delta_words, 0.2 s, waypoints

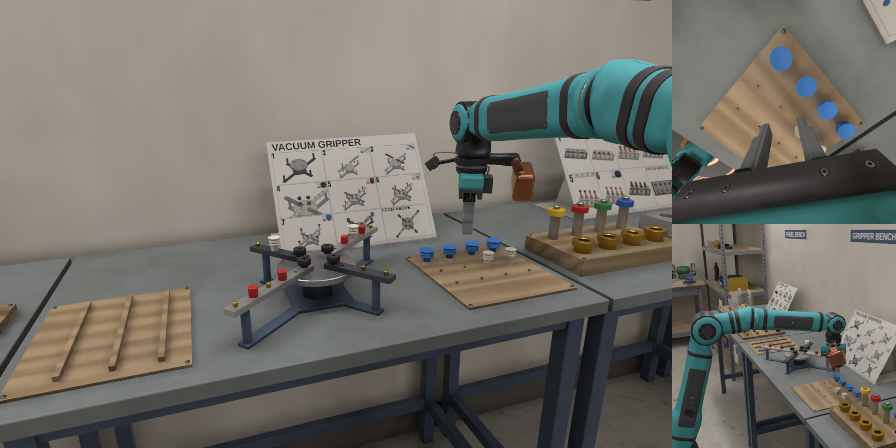R 281 316 955, -1 100 -1, 24 1 97, 35. Camera 412, -1 30 95, 100 2 0

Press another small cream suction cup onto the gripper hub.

R right 49 down 28 away 7 cw 5 open 1
